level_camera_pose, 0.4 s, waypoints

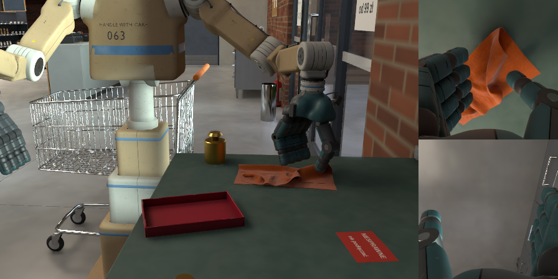R -578 323 963, 0 100 0, 100 0 -9, 156, tips 0 -96 181, 43 93 184, 14 93 184, -14 93 184, -43 93 184. L 257 348 1016, -1 100 1, 59 1 -81, 59, tips 0 44 180, 43 -41 183, 14 -41 183, -14 -41 183, -43 -41 183. Camera 401, 0 28 96, 100 1 0
R356581491500600500600500491156t500500500i500500500m500500500r500500500l500500500 L564587504499600501559501419059t500500500i500500500m500500500r500500500l500500500

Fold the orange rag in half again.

R356581490500600500600500491156 L564593503499600501559501419060
